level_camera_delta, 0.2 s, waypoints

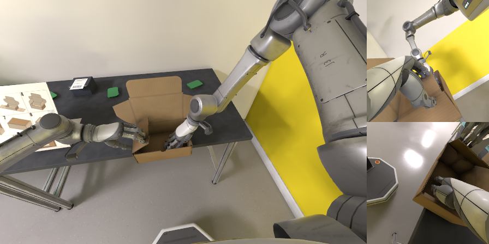R 31 578 374, 30 95 4, -95 31 -11, 39, tips 30 105 101, 29 155 105, 5 165 108, -19 157 105. L -191 488 319, 62 78 8, -77 63 -10, 64, tips 12 -11 134, 25 -91 135, 6 -92 135, -11 -92 131. Base. Camera 1452, 0 75 67, 100 0 0

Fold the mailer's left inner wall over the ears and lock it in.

R502503500500500496498t500500500i500499501m501495505 L506509502498499518499t500500500i500499500m501501500r500500500 B500500500
